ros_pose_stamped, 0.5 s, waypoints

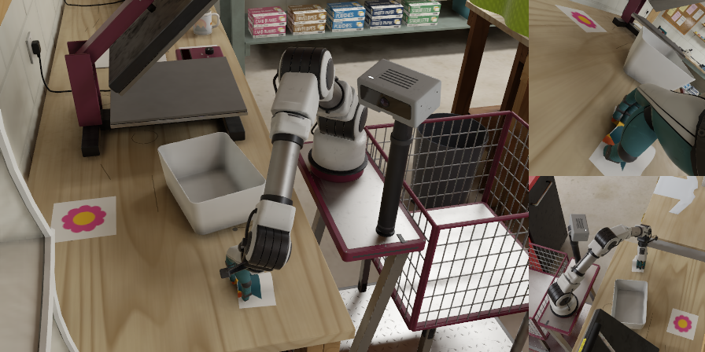R 644 344 15, 1 -1 -100, 17 -99 1, 47, tips 15 16 124, 22 78 125, 4 77 125, -13 78 122. Camera 786 1201 925, -18 -80 -58, -98 21 1
pose: {position: {x: 0.6438, y: 0.3438, z: 0.0147}, orientation: {x: 0.996, y: 0.084, z: 0.002, w: 0.003}}
gripper: {position: 0.0466}
thumb: {thumb_x: 0.0145, thumb_y: 0.0161, thumb_z: 0.1241}
index: {index_x: 0.0216, index_y: 0.0781, index_z: 0.1254}
middle: {middle_x: 0.0037, middle_y: 0.0772, middle_z: 0.1252}
ring: {ring_x: -0.0126, ring_y: 0.0782, ring_z: 0.1219}

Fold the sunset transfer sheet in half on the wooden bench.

pose: {position: {x: 0.6427, y: 0.3445, z: 0.0077}, orientation: {x: 0.996, y: 0.084, z: 0.001, w: 0.007}}
gripper: {position: 0.0166}
thumb: {thumb_x: 0.0169, thumb_y: 0.0385, thumb_z: 0.1199}
index: {index_x: 0.0208, index_y: 0.0663, index_z: 0.1235}
middle: {middle_x: 0.0046, middle_y: 0.0707, middle_z: 0.1237}
ring: {ring_x: -0.0126, ring_y: 0.0721, ring_z: 0.1219}
